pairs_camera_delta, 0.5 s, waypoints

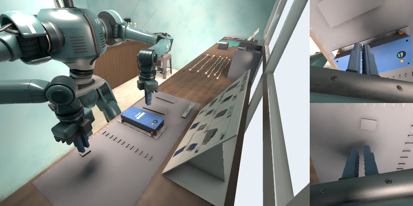R -235 143 487, -1 84 55, 29 -52 80, 11. L -31 -6 697, -2 84 55, 43 50 -75, 6. Base. Camera 462, 2 -84 -54

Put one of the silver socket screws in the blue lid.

R: position x=+0 y=+0 z=+0 | L: position x=-105 y=+22 z=-35 rotation rx=-0.1 ry=-8.9 rz=-5.8 grip=-6 | base forward=+0 left=+0 turn_left=+0.0
